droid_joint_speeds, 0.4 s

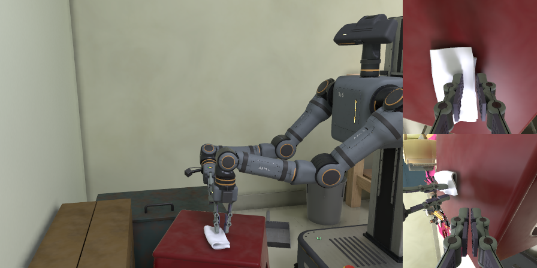R joints 35 4 58 61 -88 5, 613 -65 485, 9 84 -54, -6 -54 -84, 2. L joints 39 -13 64 -12 -99 -85, 615 113 461, 8 1 -100, -100 2 -8, 18. Torso joints 325. Camera 849 1176 1007, -16 -96 -21, -99 16 -2

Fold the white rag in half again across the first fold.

[0.00, 0.00, 0.00, 0.00, 0.00, 0.00, 0.94, 0.08, 0.01, 0.11, 0.03, -0.19, 0.15, 0.71, 0.000]
